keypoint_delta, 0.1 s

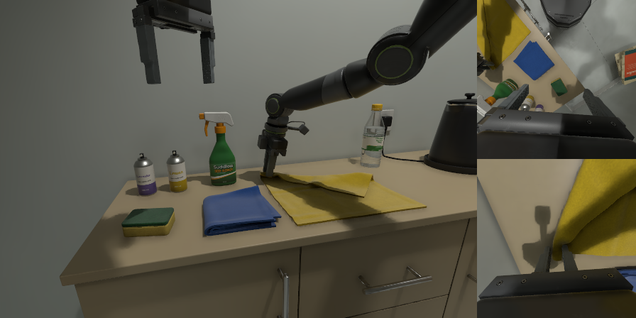R 84 255 709, -16 98 11, 18 14 -97, 22. L -88 -23 405, 0 100 0, -56 0 -83, 110. Camera 286, -1 29 96, 100 4 0

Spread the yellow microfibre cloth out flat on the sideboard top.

R503484502502500500500499499 L500500500500500500500500500
